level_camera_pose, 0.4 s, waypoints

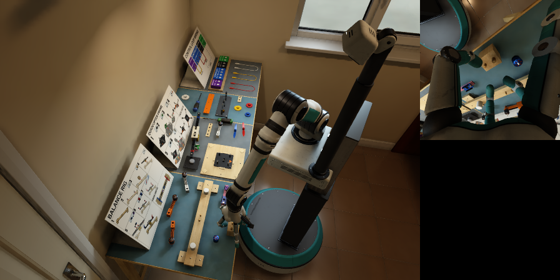R 116 1274 594, 0 100 1, -98 0 19, 54, tips 0 -35 137, 112 -37 130, 20 28 137, -20 28 137, -111 -36 130. Base. Camera 1378, 1 76 65, 100 -1 0
R529818398500600501402500519054t500500500i500500500m500500500r500500500l500500500 B500500500

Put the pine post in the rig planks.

R529833399500600500402500519066t500494506i500500499m504505506r496505506l498499497
